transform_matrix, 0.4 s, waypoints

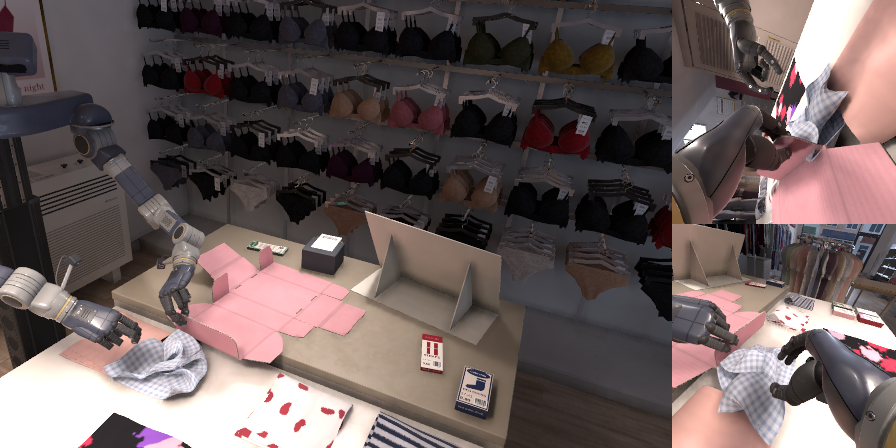R 654 -194 95, 10 51 -85, 98 10 18, 37, tips 15 21 125, 24 73 125, 6 73 125, -10 40 66, -21 39 60. L 682 -45 57, 57 -18 -80, -6 96 -26, 0, tips 13 -41 124, 24 -51 124, 5 -56 125, -10 -43 55, -22 -42 51. Base. Camera 1460 -783 820, -40 82 -41, 88 46 7
right matrix: -0.172 0.980 0.104 0.654 0.855 0.096 0.510 -0.194 0.490 0.177 -0.854 0.095; gripper: 0.037; thumb: 0.015 0.021 0.125; index: 0.024 0.073 0.125; middle: 0.006 0.073 0.125; ring: -0.010 0.040 0.066; little: -0.021 0.039 0.060
left matrix: -0.821 -0.058 0.569 0.682 -0.194 0.964 -0.181 -0.045 -0.538 -0.259 -0.802 0.057; gripper: 0.000; thumb: 0.013 -0.041 0.124; index: 0.024 -0.051 0.124; middle: 0.005 -0.056 0.125; ring: -0.010 -0.043 0.055; little: -0.022 -0.042 0.051
base: 0.000 0.000 0.000

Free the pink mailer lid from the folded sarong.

right matrix: -0.204 0.974 0.097 0.686 0.900 0.148 0.410 -0.147 0.385 0.171 -0.907 0.044; gripper: 0.016; thumb: 0.015 0.032 0.125; index: 0.024 0.063 0.125; middle: 0.006 0.061 0.125; ring: -0.010 0.040 0.065
left matrix: -0.821 -0.059 0.568 0.682 -0.195 0.964 -0.183 -0.045 -0.536 -0.261 -0.803 0.057; thumb: 0.023 -0.067 0.111; index: 0.021 -0.041 0.119; middle: 0.005 -0.040 0.116; ring: -0.010 -0.044 0.055; little: -0.021 -0.041 0.052
